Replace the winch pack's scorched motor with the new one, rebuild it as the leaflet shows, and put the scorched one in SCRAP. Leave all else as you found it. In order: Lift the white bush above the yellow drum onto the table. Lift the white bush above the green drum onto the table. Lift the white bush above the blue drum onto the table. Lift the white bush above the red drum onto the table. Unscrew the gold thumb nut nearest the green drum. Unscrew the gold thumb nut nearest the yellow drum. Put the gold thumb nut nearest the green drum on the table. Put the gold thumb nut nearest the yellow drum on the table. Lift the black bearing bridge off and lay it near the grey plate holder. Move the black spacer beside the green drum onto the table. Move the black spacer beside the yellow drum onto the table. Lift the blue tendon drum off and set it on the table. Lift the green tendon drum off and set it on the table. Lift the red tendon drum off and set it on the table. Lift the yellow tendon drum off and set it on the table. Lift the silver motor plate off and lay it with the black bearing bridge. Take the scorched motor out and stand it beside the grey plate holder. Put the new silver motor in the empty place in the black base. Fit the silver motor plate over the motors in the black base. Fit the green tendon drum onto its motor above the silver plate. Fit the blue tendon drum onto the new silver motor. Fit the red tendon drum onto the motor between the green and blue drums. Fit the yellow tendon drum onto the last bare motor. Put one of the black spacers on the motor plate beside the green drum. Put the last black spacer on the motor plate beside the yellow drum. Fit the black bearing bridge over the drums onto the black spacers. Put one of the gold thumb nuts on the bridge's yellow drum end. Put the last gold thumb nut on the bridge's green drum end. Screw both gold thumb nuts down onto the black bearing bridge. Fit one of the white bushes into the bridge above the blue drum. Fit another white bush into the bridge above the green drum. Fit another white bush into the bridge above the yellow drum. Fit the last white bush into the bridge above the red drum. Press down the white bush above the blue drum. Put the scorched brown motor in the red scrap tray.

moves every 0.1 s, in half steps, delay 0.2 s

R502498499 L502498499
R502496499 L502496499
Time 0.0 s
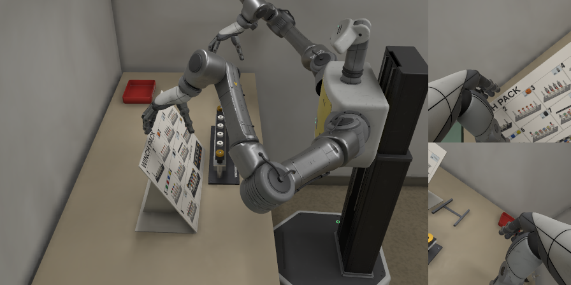C537 R508683644500600500400500509104t509490633i525612635m507613635r489613631e572671710 L465671501500600500600500491104t509510633i525388635m507387635r489387631e529670435

R502488499e497492499 L502488499e498492501
R504478499e498480501 L504476499e498480501
R504468499e498470501 L504466499e498470501
R502460499e497462499 L504460499e498462501
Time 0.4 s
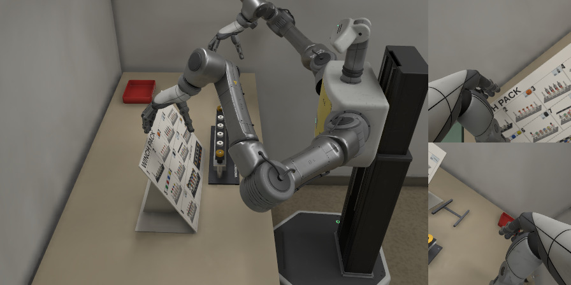C537 R508681644500600500400500509104t509490633i525612635m507613635r489613631e571670709 L464669501500600500600500491104t509510633i525388635m507387635r489387631e529669435

R503450501e495458498 L502452499e497458503
R503446501e493456498 L502446499e496454506
R502448499e495456498 L502448499e495456504
R502450499e495456498 L502452499e497456503
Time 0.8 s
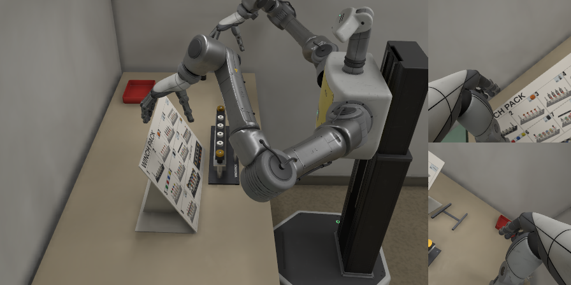C537 R509672644500600500400500509104t509490633i525612635m507613635r489613631e571662709 L465660501500600500600500491104t509510633i525388635m507387635r489387631e529660435

R502454499e496460499 L502456499e497460503
R502456499e496460499 L504456499e497460503
R502456499e497458499 L502456499e498458501
R504456499e497458499 L502456499e499458503
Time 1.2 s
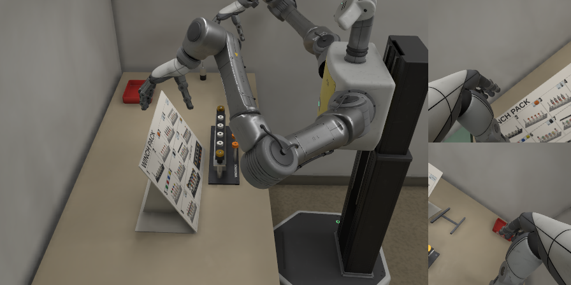C537 R508661644500600500400500509104t509490633i525612635m507613635r489613631e571652709 L465649501500600500600500491104t509510633i525388635m507387635r489387631e528650436

R504462499e497464499 L504462499e497464503
R502462499e496466499 L504460499e497466503
R502460499e496464499 L502460499e497464503
R502458499e496462499 L503460501e497462503
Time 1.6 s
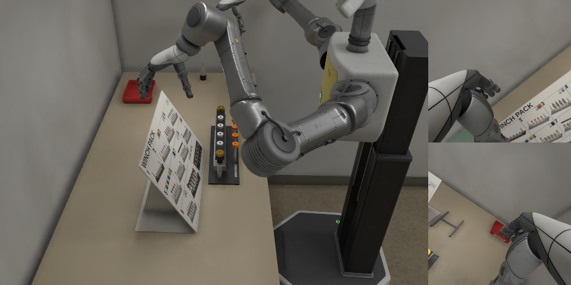C537 R509653644500600500400500509104t509490633i525612635m507613635r489613631e571643709 L465641501500600500600500491104t509510633i525388635m507387635r489387631e529641435

R502458499e496462499 L503458501e497462503
R504460499e496464499 L504458499e497462503
R504460499e497464499 L504460499e498464501
R502462499e497464499 L502464499e498466501
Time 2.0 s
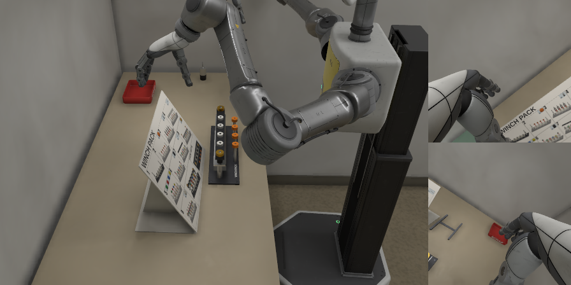C537 R508644644500600500400500509104t509490633i525612635m507613635r489613631e571634709 L465632501500600500600500491104t509510633i525388635m507387635r489387631e528632436

R502462499e497466499 L502464499e496466501
R502462499e496464499 L502460499e496464501
R502460499e497462499 L504458499e498462501
R504462499e498464501 L504462499e498464501
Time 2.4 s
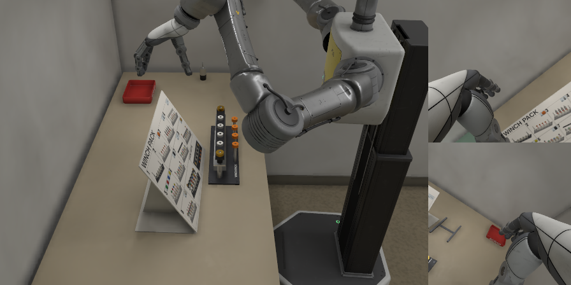C537 R508635644500600500400500509104t509490633i525612635m507613635r489613631e571626709 L465624501500600500600500491104t509510633i525388635m507387635r489387631e528624435

R504472499e501470502 L504472499e499470498
R502482499e500482500 L502482499e497480499
hold
hold
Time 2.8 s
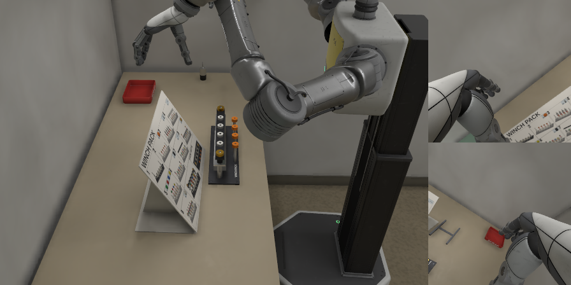C537 R508629644500600500400500509104t509490633i525612635m507613635r489613631e572618710 L465617501500600500600500491104t509510633i525388635m507387635r489387631e529616435

hold
hold
hold
B499500500
B490497503
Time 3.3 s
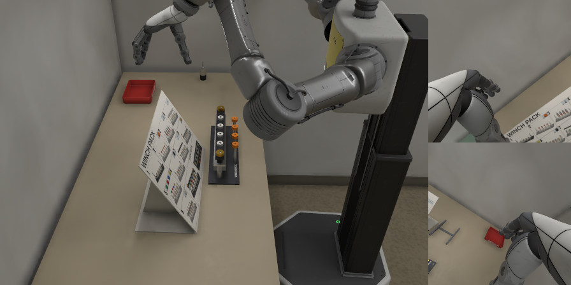C537 R508628644500600500400500509104t509490633i525612635m507613635r489613631e572617710 L464617501500600500600500491104t509510633i525388635m507387635r489387631e529615435

B476492508
B462488513
B454485516
R516494503 B453485516
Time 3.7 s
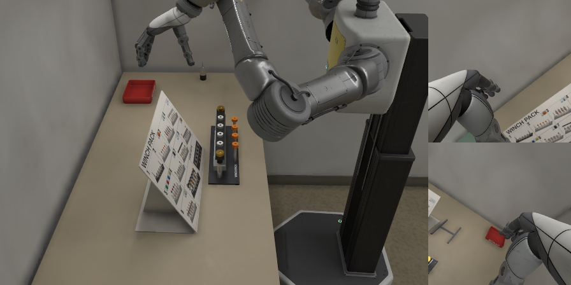C537 R510629644501600500400501508104t509490633i525612635m507613635r489613631e575617710 L468618500501600500600499492104t509510633i525388635m507387635r489387631e535615435

B458487514
B470491510
B485495505
hold
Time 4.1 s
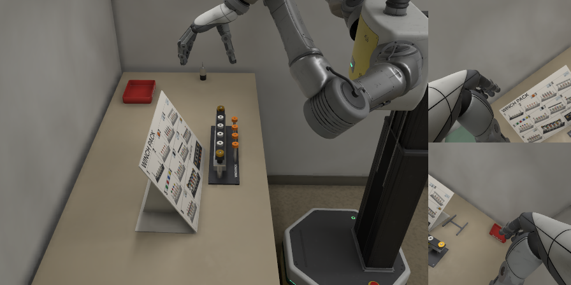C537 R531627644499600500400499503104t509490633i525612635m507613635r489613631e588617712 L496615498499600500600501497104t509510633i525388635m507387635r489387631e561615436

hold
hold
hold
hold
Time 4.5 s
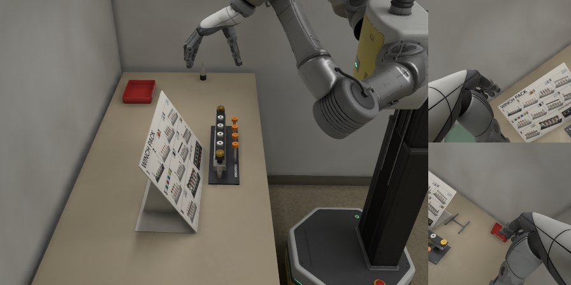C537 R530629644501600500400501503104t509490633i525612635m507613635r489613631e590617713 L496617498501600500600499498104t509510633i525388635m507387635r489387631e566615436

hold
hold
hold
hold
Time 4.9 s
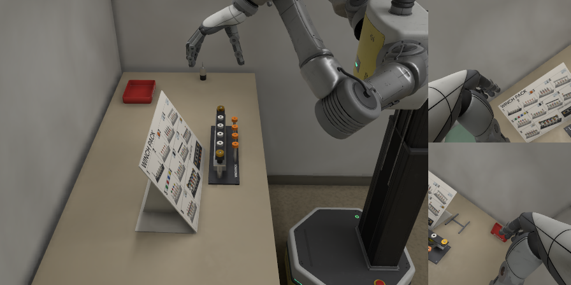C537 R533628644500600500400500503104t509490633i525612635m507613635r489613631e591617713 L498616498500600500600500498104t509510633i525388635m507387635r489387631e566615436

hold
L506502500500502500500
L505520505500506500500
L505546509498514499500e497538497
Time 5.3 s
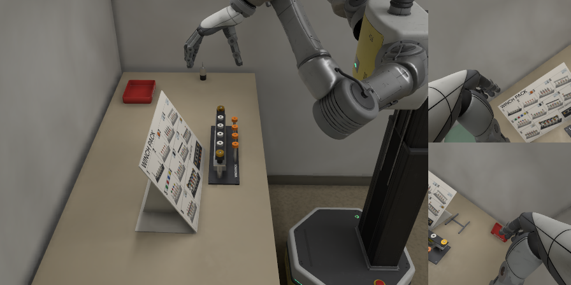C537 R532628644500600500400500503104t509490633i525612635m507613635r489613631e591617713 L497617498500600500600500497104t509510633i525388635m507387635r489387631e566615436

L507572510497520497500e498558494
L515594515497526497500e507574488
Re496504499 L524604518499532498500e515582485
L533608520502534499500e521588488
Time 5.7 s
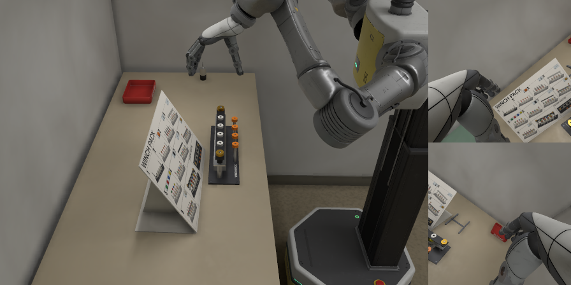C537 R532628644500600500400500503104t509490633i525612635m507613635r489613631e591617713 L498626500502600498599498488104t509510633i525388635m507387635r489387631e566622435

L538604518502532499500e529586485
L544596517502530499500e532580489
L544582515502526501500e535572490
L538562510504520501500e533560493
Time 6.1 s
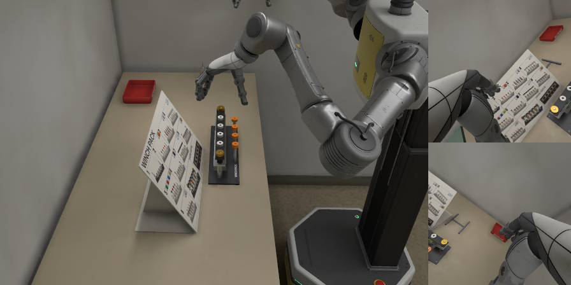C537 R532628644500600500400500503104t509490633i525612635m507613635r489613631e591617713 L504649504501600498593498464104t509510633i525388635m507387635r489387631e572640431

L529542506504514501500e526542495
L518522505502508499500e512524499
hold
L502500501500500500500
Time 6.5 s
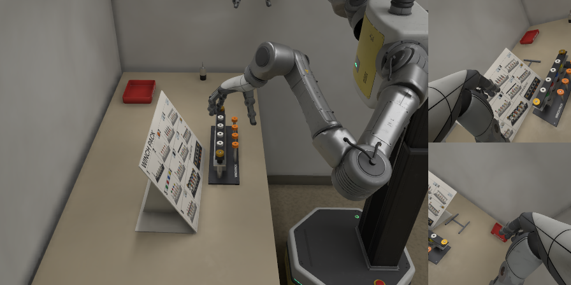C537 R532628643500600500400500503104t509490633i525612635m507613635r489613631e591617713 L512664506500600500586500450104t509510633i525388635m507387635r489387631e580653429

hold
hold
hold
hold
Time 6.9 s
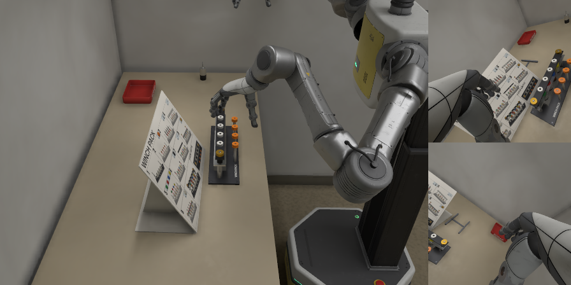C537 R532628644500600500400500503104t509490633i525612635m507613635r489613631e591617713 L513665507500600500586500448104t509510633i525388635m507387635r489387631e580655429

L504496499
hold
L504496499
hold
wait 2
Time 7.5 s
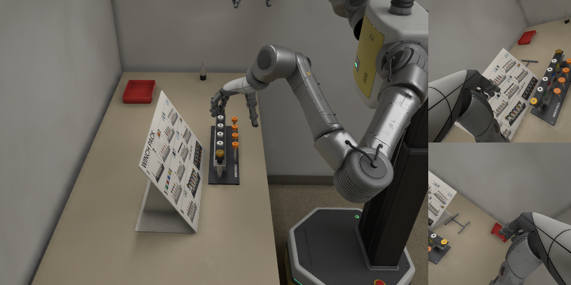C537 R532628644500600500400500503104t509490633i525612635m507613635r489613631e591617713 L513665507500600500586500449104t509510633i525388635m507387635r489387631e580654428

hold
Lr499511501
Lr499545493
Li501500500r500563468
Lr501555443
Lr502526449
hold
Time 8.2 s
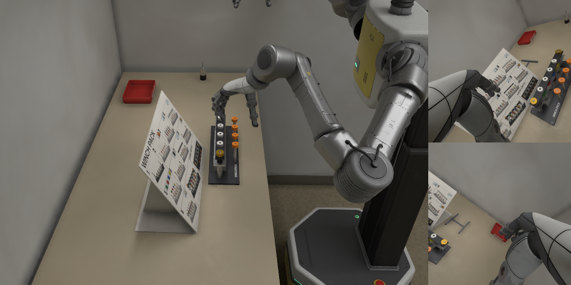C537 R532628644500600500400500503104t509490633i525612635m507613635r489613631e591617713 L513665507500600500586500449104t509510633i525388635m507387635r487431623e580654428

hold
Lr500500498
R504500499
R504502493496498499500
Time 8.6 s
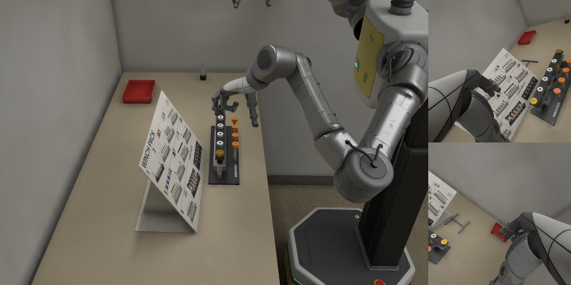C537 R532628644500600500400500503104t509490633i525612635m507613635r489613631e591617713 L513665507500600500586500449104t509510633i526388635m507387635r489457572e580654428

R507506481489496497500e500506500
R512510468483494492500e501504502
R517512456474492489500e501510502
R522512444467490486500e503512503
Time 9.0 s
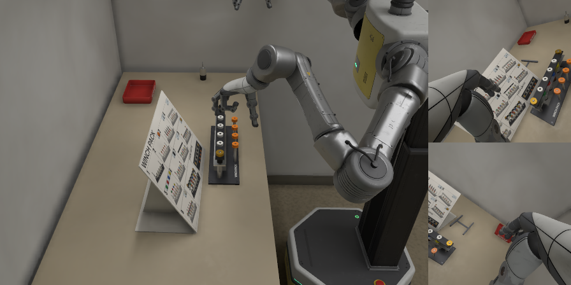C537 R533630640502600495400502500104t509490633i525612635m507613635r489613631e591617713 L513665507500600500586500449104t509510633i526388635m507387635r489457572e580654428

R529510434457490481500e505516505
R533500426448492477500e507516504
R536488421440496471500e510518507
R535474419429500464500e512522507
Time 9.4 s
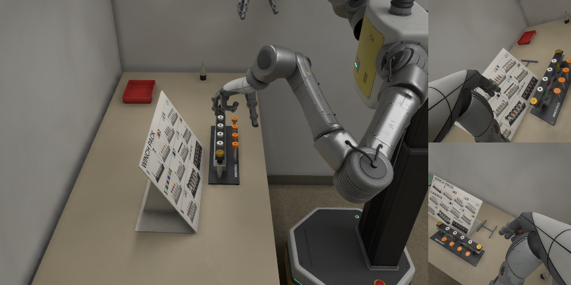C537 R538632626515594469401513491104t509490633i525612635m506613635r489613631e592619714 L513665507500600500586500449104t509510633i526388635m507387635r489457572e580654428

R526456422423506457500e510524507
R512436432417514451500e512522507
R490422451411524444500e519524509
R462414475407534435500e521528509
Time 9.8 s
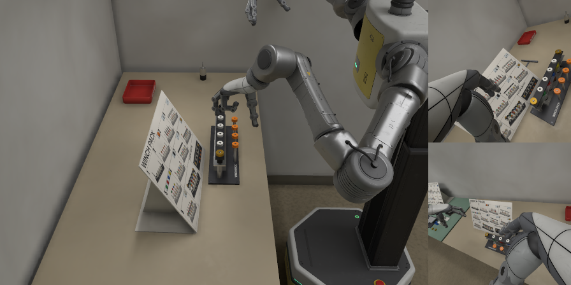C537 R545623607536559428408533481104t509490633i525612635m506613635r489613631e594622715 L513665507500600500586500449104t509510633i526388635m507387635r489457572e580654428

R432418501406542425500e521526509
R408448520409548416500e515536508
R401498524414550402500e509548504 Le495502504
R413554516418546388500e504558501
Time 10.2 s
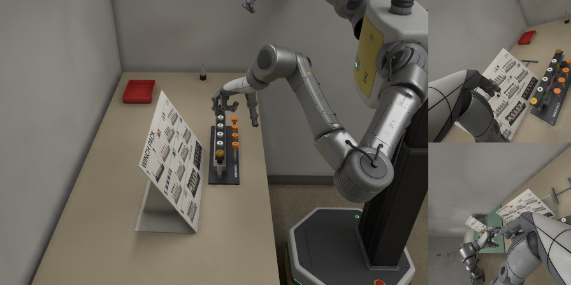C537 R534603602523483404426561471104t509490633i525612635m506613635r489613631e598626717 L513665507500600500586500449104t509510633i526388635m507387635r489457572e580654428

R433596506421542377500e499568496
R439602511420542371500
R431584534416546372500
R423562557416552378500e482538488
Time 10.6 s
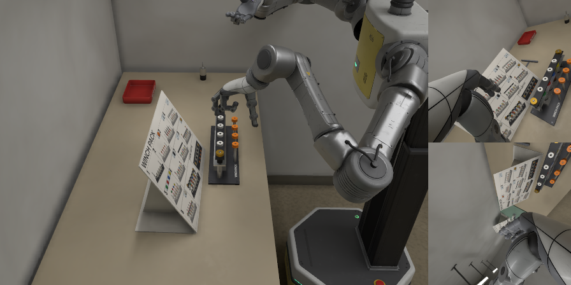C537 R513614607455440434477579443104t509490633i525612635m506613635r489613631e599638717 L513665507500600500586500449104t509510633i526388635m507387635r489457572e580654428

R428550568416554387500e475526486
R444552566416552395500e473520485
R464556558418552403500
R486562548424552407500
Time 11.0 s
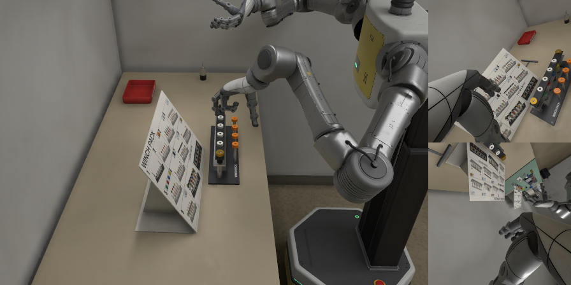C537 R494629622402483491503534406104t509490633i525612635m506613635r489613631e596646715 L513665507500600500586500449104t509510633i526388635m507387635r489457572e580654428

R505564534429550412500
R519562522435548417500e475516484
R530558512443548423500e475520484
R541552507451546429500e477516484
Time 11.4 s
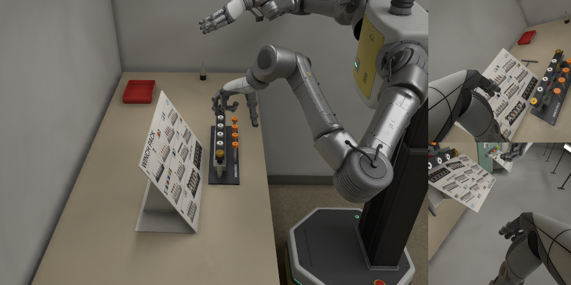C537 R492646632416552517472486405104t509490633i525612635m506613635r489613631e592649712 L513665507500600500586500449104t509510633i526388635m507387635r489457572e580654428

R546542501459542437500e480512487
R547534497467538443500e480508487
R545526498473534449500e479508485
R541520497480530458500e482508487
